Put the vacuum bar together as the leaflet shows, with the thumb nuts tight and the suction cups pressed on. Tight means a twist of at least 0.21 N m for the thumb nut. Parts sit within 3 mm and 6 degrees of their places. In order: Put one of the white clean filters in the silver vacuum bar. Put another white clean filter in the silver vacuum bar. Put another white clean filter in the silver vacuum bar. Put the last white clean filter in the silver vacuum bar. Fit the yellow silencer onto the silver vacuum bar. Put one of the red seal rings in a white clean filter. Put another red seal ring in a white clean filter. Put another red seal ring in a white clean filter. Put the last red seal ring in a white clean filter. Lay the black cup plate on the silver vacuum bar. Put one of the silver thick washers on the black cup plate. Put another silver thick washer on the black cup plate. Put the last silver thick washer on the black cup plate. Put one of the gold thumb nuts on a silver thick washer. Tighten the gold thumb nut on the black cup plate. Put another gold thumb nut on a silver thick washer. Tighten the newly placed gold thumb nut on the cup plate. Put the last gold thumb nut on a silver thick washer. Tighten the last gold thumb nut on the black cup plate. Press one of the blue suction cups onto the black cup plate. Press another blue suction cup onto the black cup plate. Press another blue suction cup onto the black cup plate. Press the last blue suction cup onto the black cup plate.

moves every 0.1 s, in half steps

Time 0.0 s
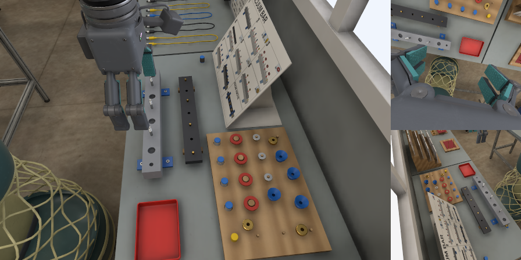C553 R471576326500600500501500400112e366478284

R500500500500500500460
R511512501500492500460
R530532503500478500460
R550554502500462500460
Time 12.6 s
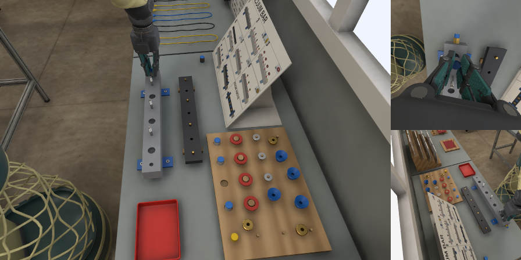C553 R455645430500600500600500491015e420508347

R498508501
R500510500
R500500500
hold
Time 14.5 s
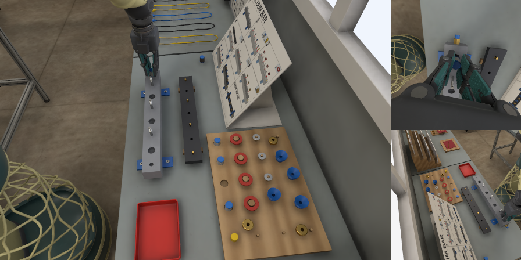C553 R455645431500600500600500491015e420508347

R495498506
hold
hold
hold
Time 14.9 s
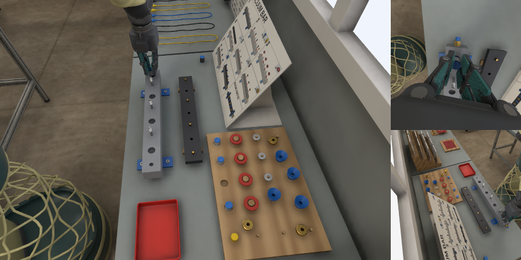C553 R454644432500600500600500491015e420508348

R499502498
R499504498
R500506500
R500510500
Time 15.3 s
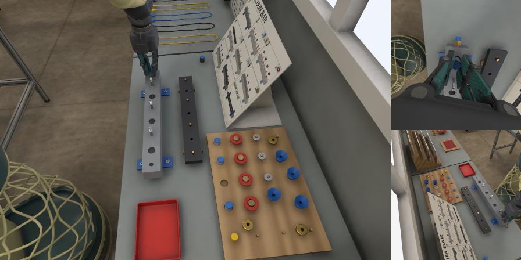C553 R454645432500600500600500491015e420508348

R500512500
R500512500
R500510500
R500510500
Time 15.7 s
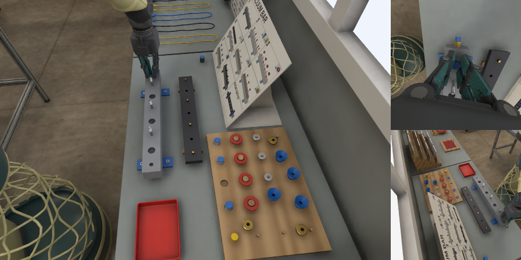C553 R454648432500600500600500491015e421510349

hold
hold
R500504500500500500515
hold
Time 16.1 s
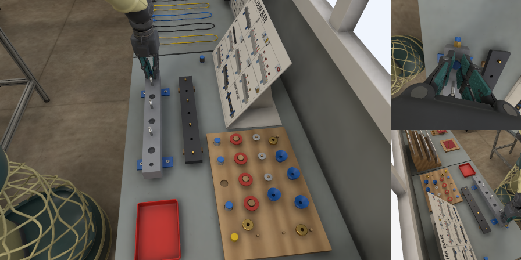C553 R454648432500600500600500491020e421510349

hold
hold
hold
hold
R500494500
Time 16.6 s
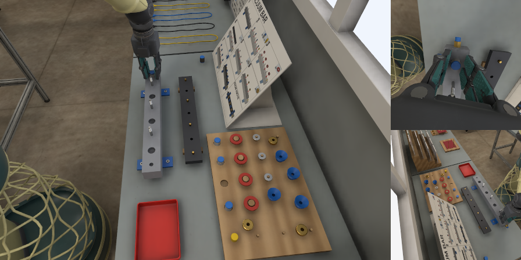C553 R454649432500600500600500491031e421510349

R500470500
R500446500
R507444490
R520454477500502500500
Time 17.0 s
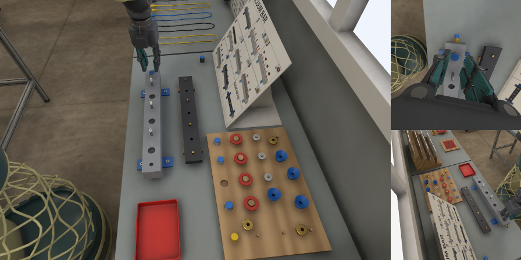C553 R456638430500600500600500491031e419506345

R540474454500504500500
R559488432500506500500
R566498419501506502500
R568506418500506500500
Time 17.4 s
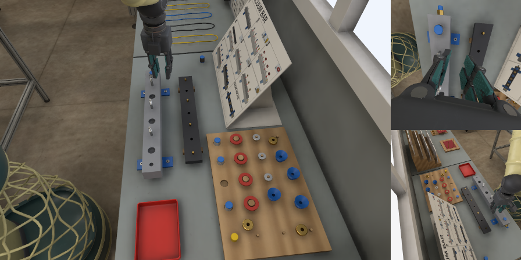C553 R469636415500600501599500486031e423504333

R568512418498506501500
R566512419498506501500e535510443
R566514419499504498500e533512444
R566516419499506498500
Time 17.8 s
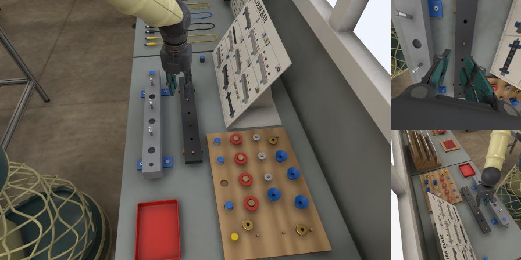C553 R483639397500600500598500482031e430506320

R565516417500506500500
R564516416500506500500
R567518416499506498500
R569524422499506498500
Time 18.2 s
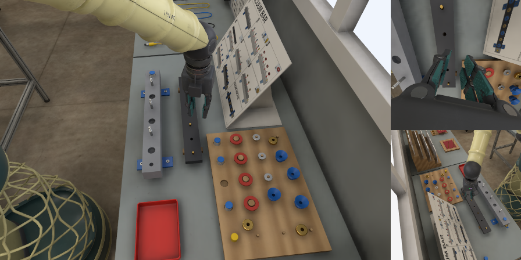C553 R498643378499600501597501478031e437509308

R565532427499506498500
R561540431499506498500
R543546447
R524544472
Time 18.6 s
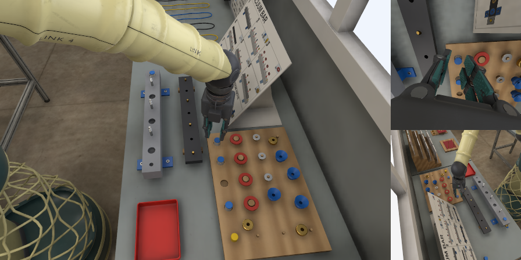C553 R510653365499600500597501475031e444516302

R510526490
hold
R497498500
hold
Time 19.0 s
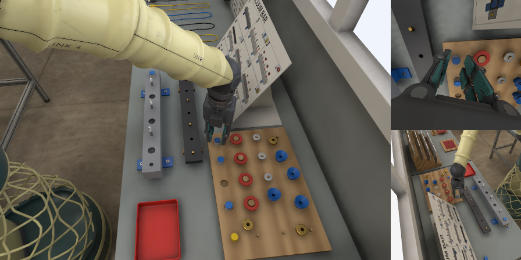C553 R510655364500600500597500475031e445517302

hold
hold
hold
R500498503
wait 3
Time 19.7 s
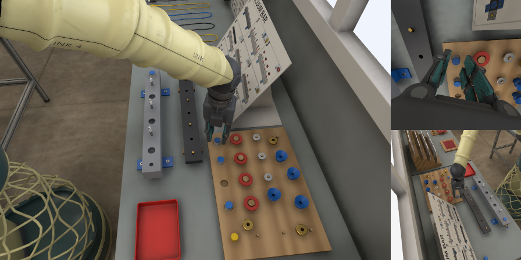C553 R510655365500600500597500475031e445517302

R497512500
R498526497
R499528498e514516499
R500520500e512514499
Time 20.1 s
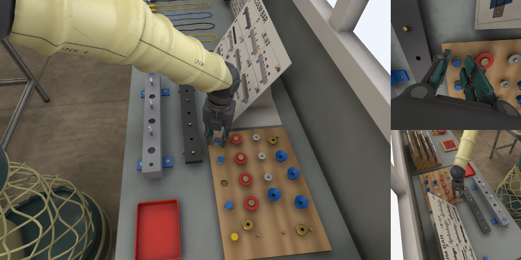C553 R510659364500600500597500475031e447519302

R498510501
R498504501
hold
R500498500500500500469
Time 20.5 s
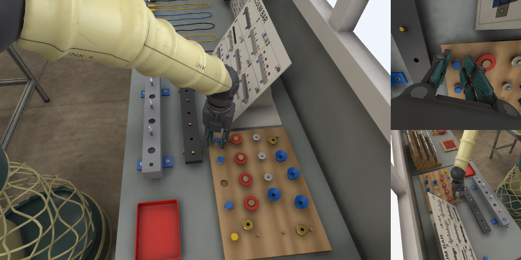C553 R510661364500600500597500475031e448520303

R500498500
hold
hold
hold
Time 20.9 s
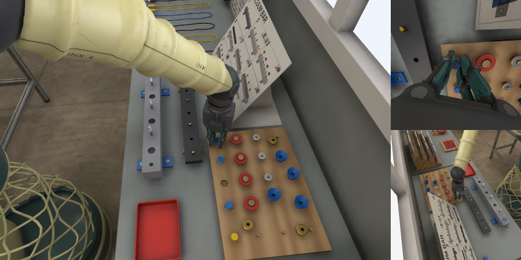C553 R510661364500600500597500475016e448520303

hold
R498470501
R495438504
R478418517500498500500
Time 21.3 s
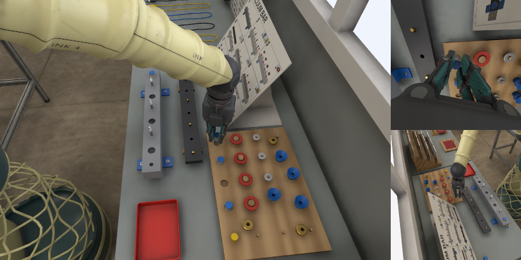C553 R509652365500600500597500475016e445517301

R457418533500496500500
R438434547498494501500
R423452557498492501500
R417466563500490500500
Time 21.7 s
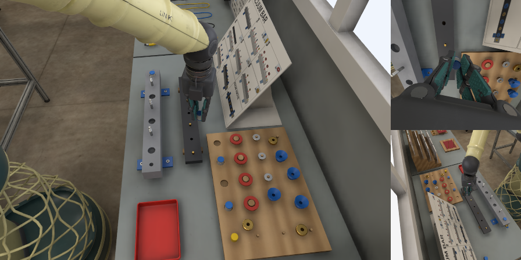C553 R495639376501600500598499480016e435507304

R416474564501492502500
R417480566501492502500e470478530
R417486566500492503500e473482533
R417494566501492502500e470484540
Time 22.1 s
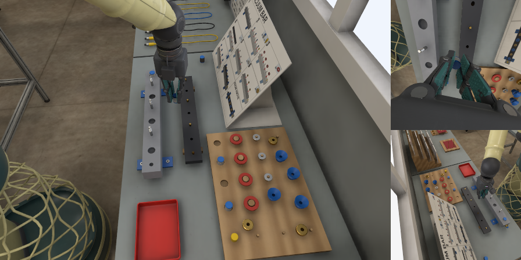C553 R476635390500600500599500486016e427501311

R414500566500492500500e471486545
R416510562500492500500e475492549
R424526555501492502500
R448540540
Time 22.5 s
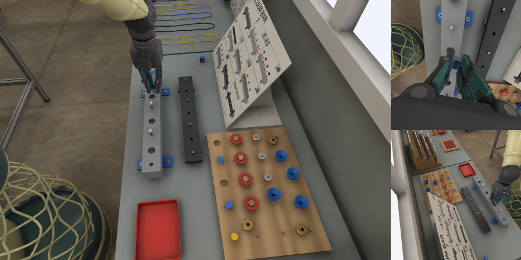C553 R459639403500600500600500492016e421499323

R471546522
R489530506
hold
R500498500
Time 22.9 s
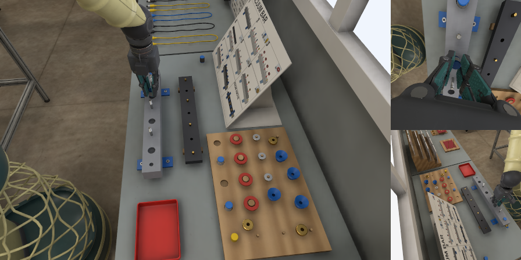C553 R457644405500600500600500492016e421501328

hold
hold
R499502498
R498504497
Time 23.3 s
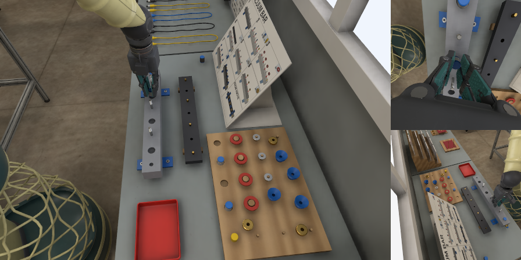C553 R457644405500600500600500492015e421501328

R499508498
R500510500
R499510498
R497510500
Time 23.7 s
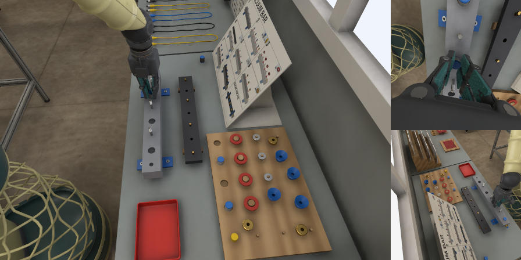C553 R457646404500600500600500492015e422501329

R497510500
R499512498
R500508500
hold
R498502501
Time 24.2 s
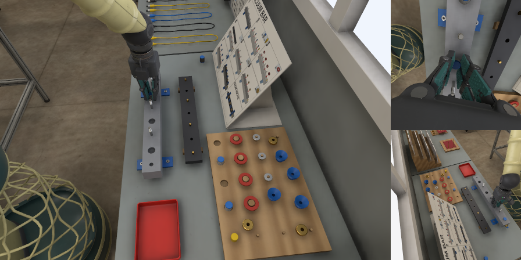C553 R457648404500600500600500492015e423502330

hold
R500500500
hold
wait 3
R498500501500500500515
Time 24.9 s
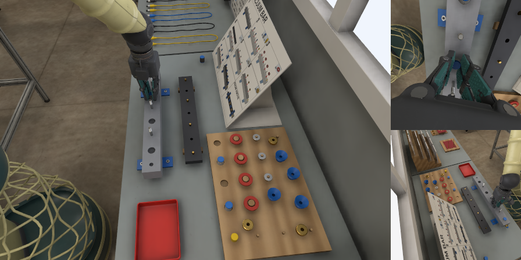C553 R457648404500600500600500492015e423502330

hold
hold
R500500500
hold
hold
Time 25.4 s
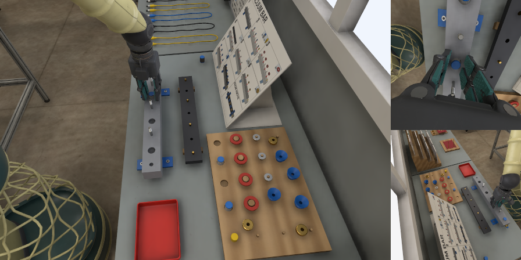C553 R457648404500600500600500492031e423502330

hold
hold
R498476501
R497452502
R504446495
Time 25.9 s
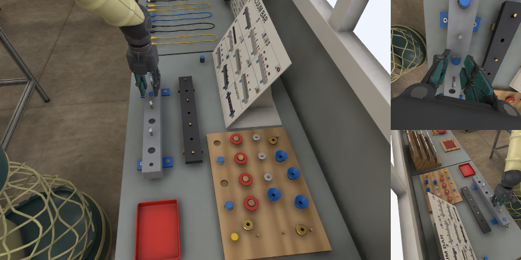C553 R456641404500600501600500492031e421500327

R515456483
R536472462500504500500
R556486442500506500500
R567498433500506500500
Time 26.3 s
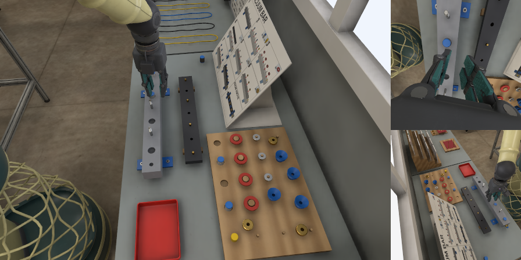C553 R466636395500600501599500489031e421498318

R572506430498506501500
R569510429497506500500
R565514427499506498500
R567514426499506498500e530518450
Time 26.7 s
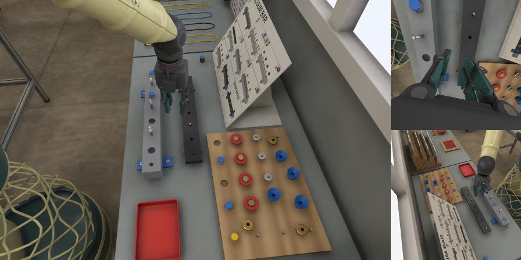C553 R481639379500600500599501484031e427501307

R570512427500508500500
R571514428500508500500
R566514432499506498500
R565516433499506498500
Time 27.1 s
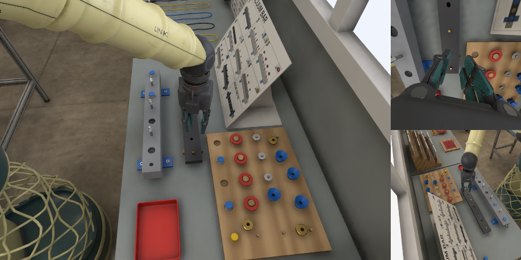C553 R496642363499600500598501479031e434506296

R563522431499506498500
R563532434499506498500
R559544439499506498500
R543548457
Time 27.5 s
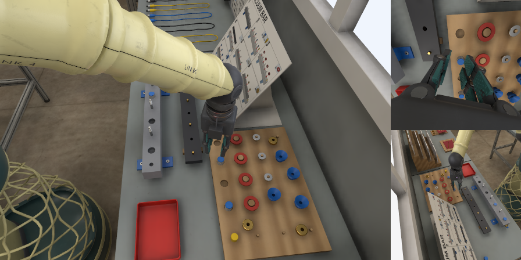C553 R510650349499600500597501475031e441512289

R523544477
R508524491
hold
R498498501
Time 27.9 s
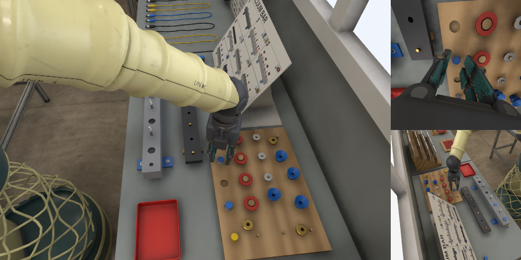C553 R512655347500600500597500475031e444516289

hold
R500502500
R500512500
R500524500
